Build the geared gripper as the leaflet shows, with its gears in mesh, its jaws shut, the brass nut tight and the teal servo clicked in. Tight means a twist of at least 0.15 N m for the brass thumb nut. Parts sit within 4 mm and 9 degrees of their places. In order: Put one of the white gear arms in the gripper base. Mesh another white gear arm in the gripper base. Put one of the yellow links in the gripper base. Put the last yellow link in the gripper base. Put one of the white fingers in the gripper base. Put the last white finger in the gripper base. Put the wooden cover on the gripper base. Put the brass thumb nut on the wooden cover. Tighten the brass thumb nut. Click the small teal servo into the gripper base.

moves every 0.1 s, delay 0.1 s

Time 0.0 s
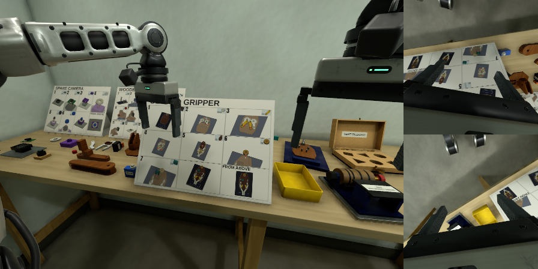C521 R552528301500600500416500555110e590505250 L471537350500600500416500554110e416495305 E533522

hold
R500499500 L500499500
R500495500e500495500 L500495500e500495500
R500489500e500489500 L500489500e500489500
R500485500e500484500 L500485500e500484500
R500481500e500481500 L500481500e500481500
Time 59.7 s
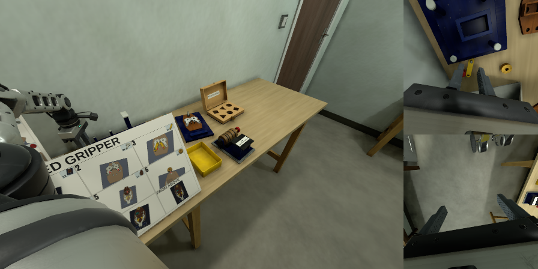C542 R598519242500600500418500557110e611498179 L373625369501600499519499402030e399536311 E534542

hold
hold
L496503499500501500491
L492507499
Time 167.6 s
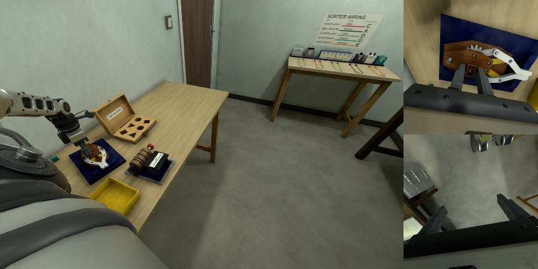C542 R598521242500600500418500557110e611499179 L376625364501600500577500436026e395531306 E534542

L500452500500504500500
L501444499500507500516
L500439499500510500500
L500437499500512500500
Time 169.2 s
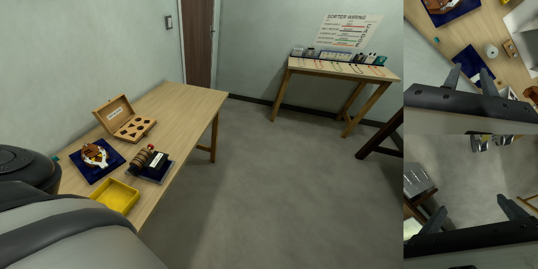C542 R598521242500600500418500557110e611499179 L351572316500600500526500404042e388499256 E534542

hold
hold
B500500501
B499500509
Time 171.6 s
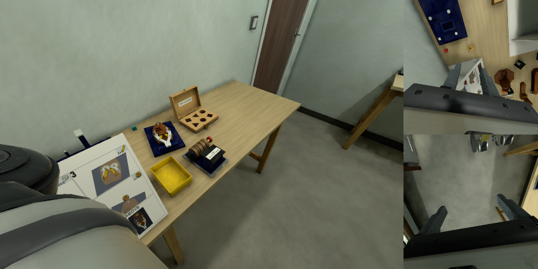C542 R598521242500600500418500557110e611499179 L350581315501600499525499403042e387502257 E534542

L501564500
L501566500
L500561500
L499554500501501501500
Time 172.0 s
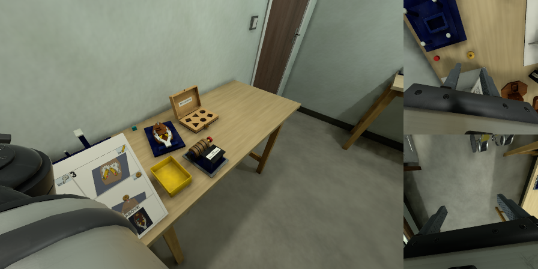C542 R598521242500600500418500557110e611499179 L351609315501600499525499403042e383514262 E534542

L500544500
L500533500
L500518500
hold
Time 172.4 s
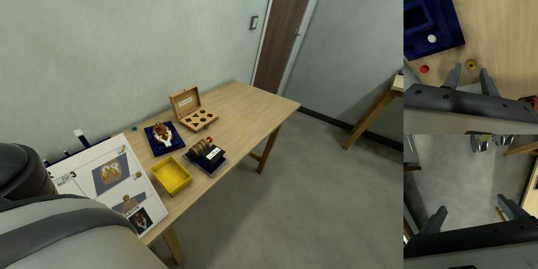C542 R598521242500600500418500557110e611499179 L350627315500600500525500403042e381525268 E534542

hold
hold
L500508500499500500500
L500516499
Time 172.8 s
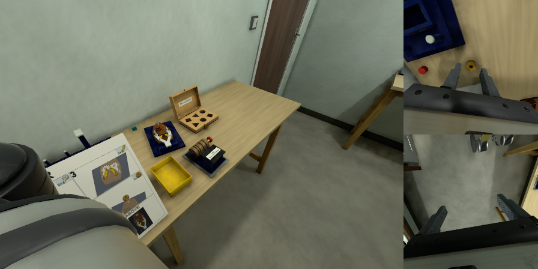C542 R598521242500600500418500557110e611499179 L350628315500600500525500403042e381526269 E534542

L500515500
L500509500
L500504500
hold
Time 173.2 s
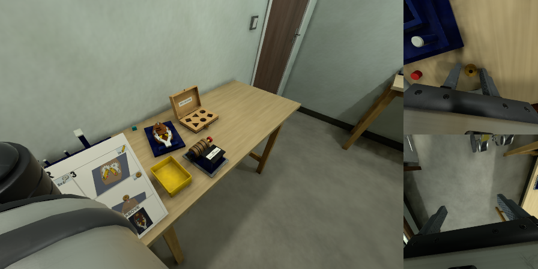C542 R598521242500600500418500557110e611499179 L350633315500600499525499403042e381530271 E534542

hold
L500500500500500500460
L500500500500500500460
L500500500500500500460
L500500500500500500490
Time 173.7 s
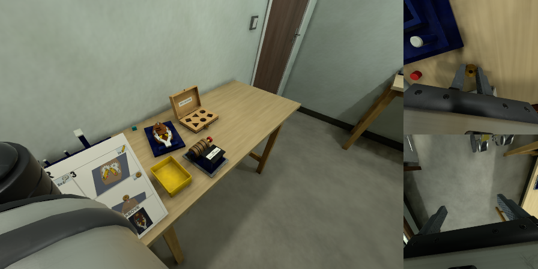C542 R598521242500600500418500557110e611499179 L350633315500600499524499403023e381530271 E534542

L500500500500500500490
L500500500500500500490
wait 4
L500491500
L500480500
L500471499
L500465499
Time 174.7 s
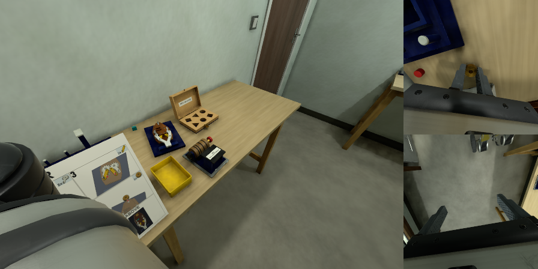C542 R598521242500600500418500557110e611499179 L350629315500600499525499403023e381527270 E534542

L500461500
L500460500
L500466500
L500474499
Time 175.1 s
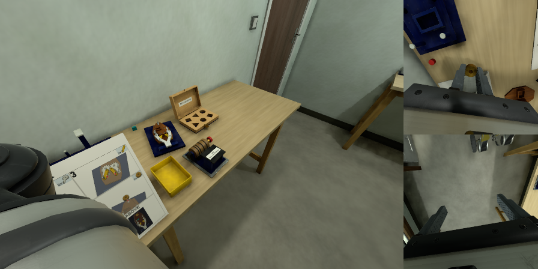C542 R598521242500600500418500557110e611499179 L350613315500600499524500403023e382517264 E534542

L500486500
hold
hold
L500500500
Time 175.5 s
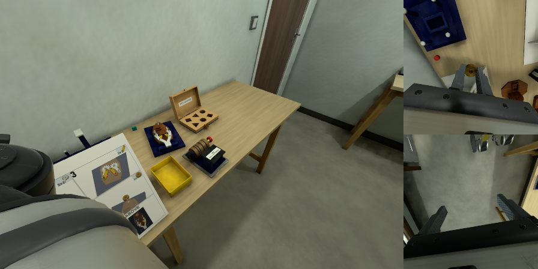C542 R598521242500600500418500557110e611499179 L350605315500600499524499403023e383513262 E534542

L500497500
L500484500
L501470501
L510461508
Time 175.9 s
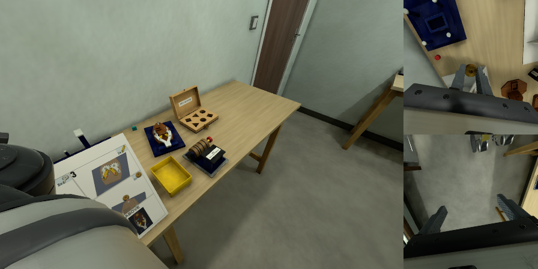C542 R598521242500600500418500557110e611499179 L350603315500600500524499403023e383512261 E534542

L521459517
L535472529
L544488538
L548499543
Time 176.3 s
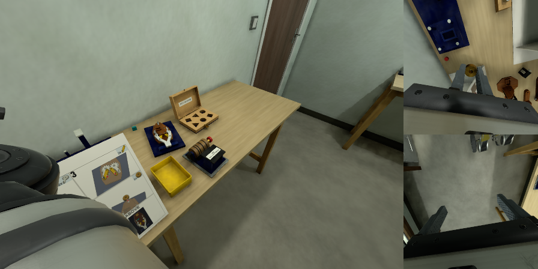C542 R598521242500600500418500557110e611499179 L359587322500600499525500403023e386504262 E534542

L548502543
L549501542
L550500542
L550501542
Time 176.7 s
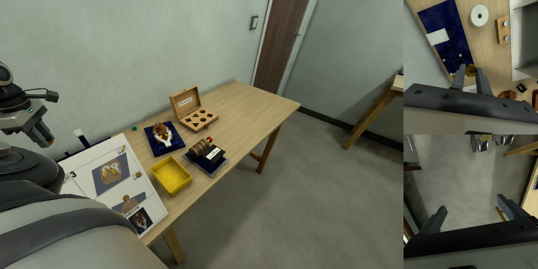C542 R598521242500600500418500557110e611499179 L380587341500600499525499403023e387503275 E534542

L548505541
L535520531
L521532518
L509523508
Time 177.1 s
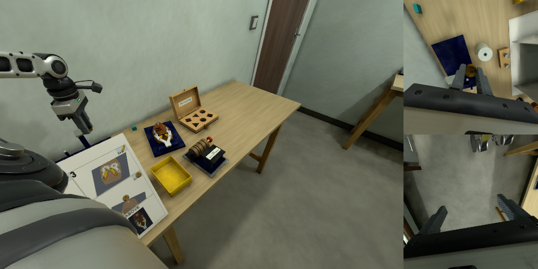C542 R598521242500600500418500557110e611499179 L400591357500600499525499403023e389511291 E534542

L502508502501500500500
L500500500
hold
hold
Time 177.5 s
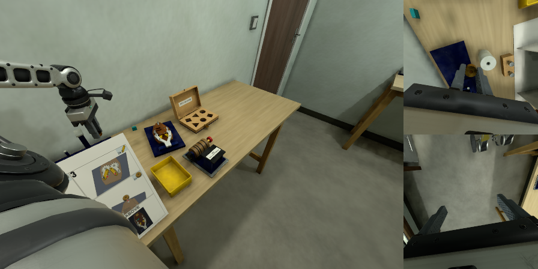C542 R598521242500600500418500557110e611499179 L402597360500600500525500403023e390514294 E534542

hold
B500500496
B500500485
B500500470
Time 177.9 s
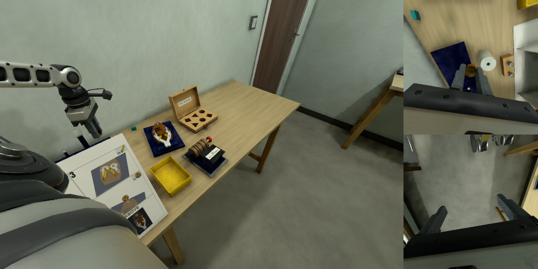C542 R598521242500600500418500557110e612499180 L402597360500600500525500403023e390514293 E534542

R501500499 L501500500 B500500455
L502500501 B500500443
B500500435
B500500431
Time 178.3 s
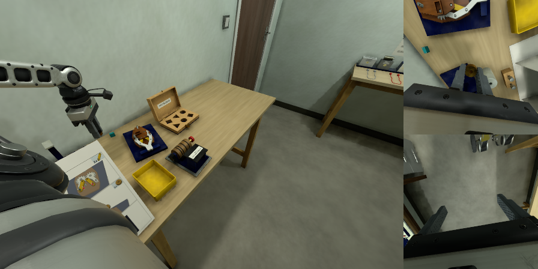C542 R598521241500600500418500557110e612499182 L403597360500600500525500403023e388514291 E534542

R500500499 B500500431
B500500436
B500500444
R499500501 B500500455
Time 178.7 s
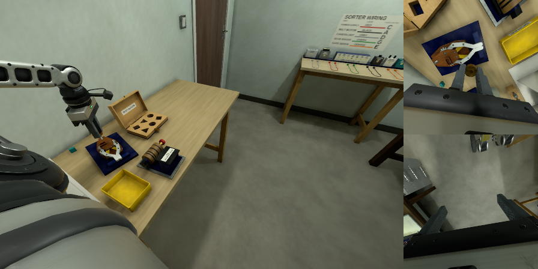C542 R598521241500600500418500557110e612499181 L403597360500600500525499403023e388514292 E534542

B500500469
L499500499 B500500486
R500500501 L498500499 B503500500
B511500510
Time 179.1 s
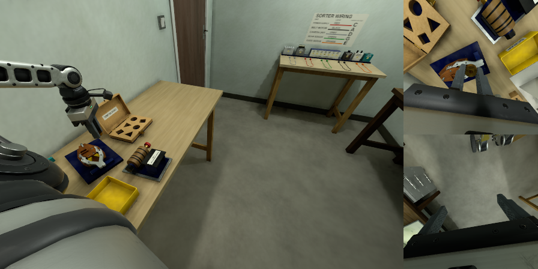C542 R598521242500600500418500557110e611499179 L402597360500600500525500403023e390514294 E534542

B521500519
B531501528
R501501502 L500500500 B539501535
B547502542
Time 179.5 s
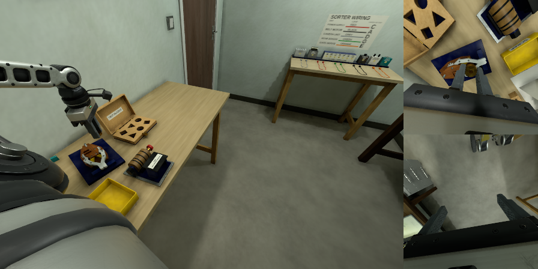C541 R598521242500600500418500557110e609499176 L402596360500600500525500403023e390514294 E534542

R500500501 B553502548
R500500502 B559503553
B563503557
B566504560
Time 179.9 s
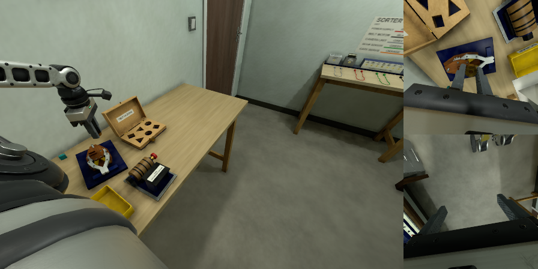C541 R598521242500600500418500557110e608499174 L402596359500600500525500403023e389513293 E534542

B567504561
L499500500 B567504561
B566504559
L499500500500499500500 B563503557
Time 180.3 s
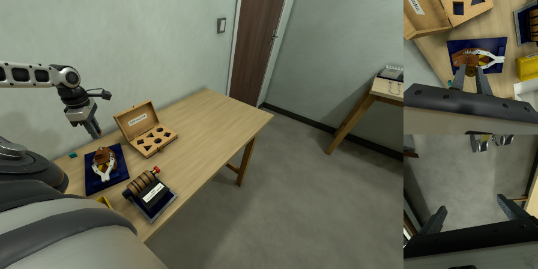C542 R598521242500600500418500557110e608499174 L402596359500600500525500403023e389513293 E534542

B558503553
B553502548
L500500499 B546502542
B538501535
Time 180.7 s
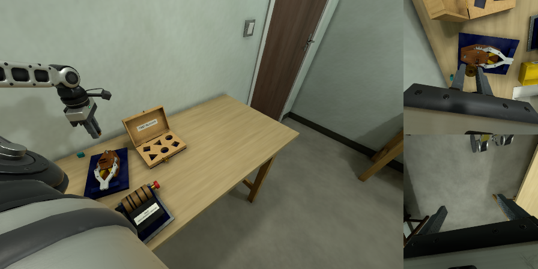C542 R598521242500600500418500557110e609499175 L402597359500600500525500403023e389513293 E534542

L500500500 B529501527
B520500518
B511500510
R500500498 L501499500500501500500
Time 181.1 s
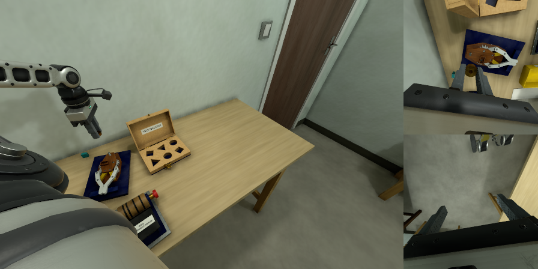C542 R598521242500600500418500557110e611499178 L402597359500600500525500403023e390514293 E534542

hold
hold
hold
R500500500 L500500500
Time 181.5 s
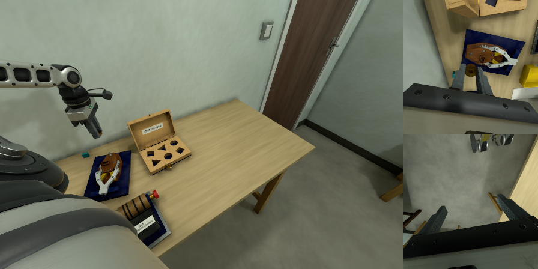C542 R598521242500600500418500557110e611499179 L402597360500600500524500403023e390514294 E534542

hold
hold
hold
L501512501500488500500
L501524501500475500500
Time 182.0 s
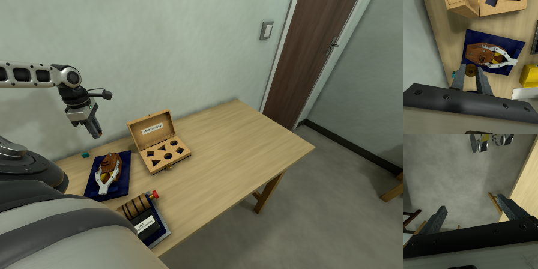C542 R598521242500600500418500557110e611499179 L402597360500600500527500404023e390514294 E534542

L501529501500466500500
L501529500500462500500
L500530500500462500500
L499529500501466500500
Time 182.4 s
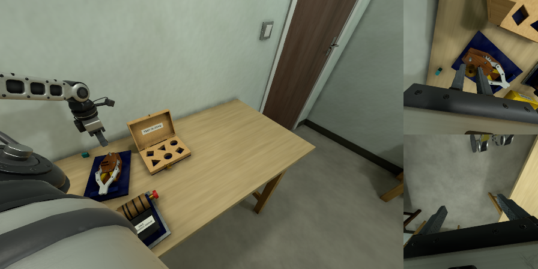C542 R598521242500600500418500557110e611499179 L403610360501600500571499430023e391518298 E534542

L500524500501479501500
L500518500500492501500
L500510500500498500500
hold
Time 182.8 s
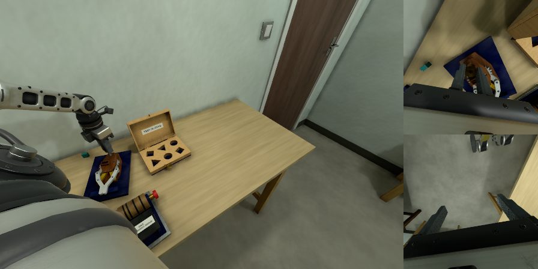C542 R598521242500600500418500557110e611499179 L402620360500600500587500451023e392522302 E534542

hold
hold
L499500499
L499502499
L499503499
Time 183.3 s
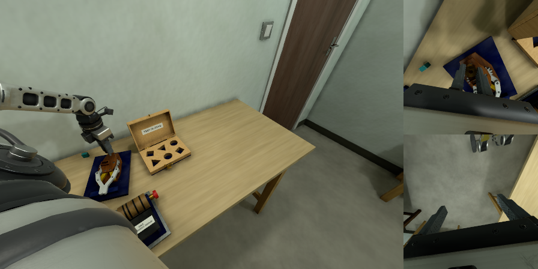C542 R598521242500600500418500557110e611499179 L402620360500600500587500451023e392523302 E534542

L500503500
L500503500
hold
L499501500
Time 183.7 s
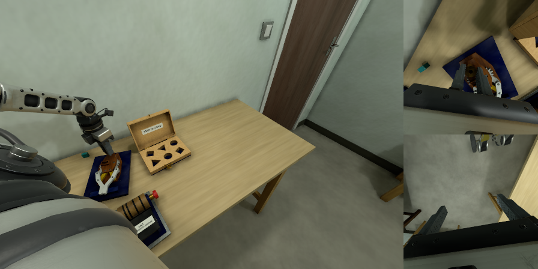C542 R598521242500600500418500557110e611499179 L402621360500600500587500451023e393523302 E534542

hold
hold
L501501500
hold
L501501500
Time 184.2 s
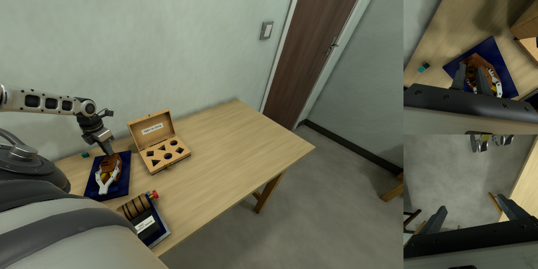C542 R598521242500600500418500557110e611499179 L402622360500600500587500451023e393523302 E534542

L500500500
hold
L500500499
hold
L500500500
hold
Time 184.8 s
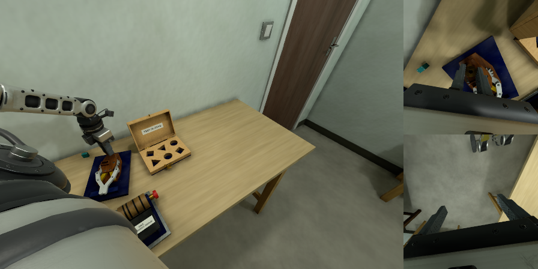C542 R598521242500600500418500557110e611499179 L402622360500600500587500451023e393523302 E534542

hold
L500501500
L500503501
L500504501
L500504500500504500500
L500502500500523500500
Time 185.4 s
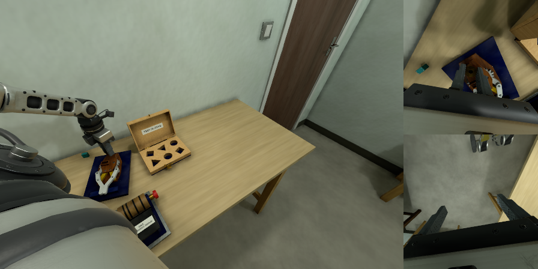C542 R598521242500600500418500557110e611499179 L402623360500600500587500451023e393524303 E534542

L500501500500543500500
L500500500500552500500
L500500500500554500500
L500500500500554500500
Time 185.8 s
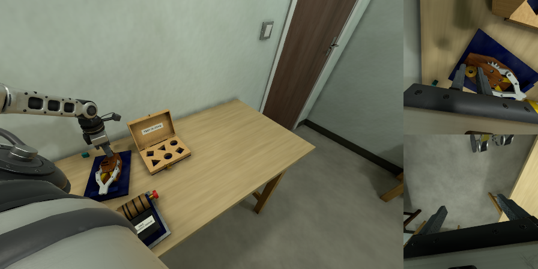C542 R598521242500600500418500557110e611499179 L402624360501600500550500413023e393525303 E534542

L500500500500554500500
L500500500500555500500
L501500500500555500500
L501500500500554500500
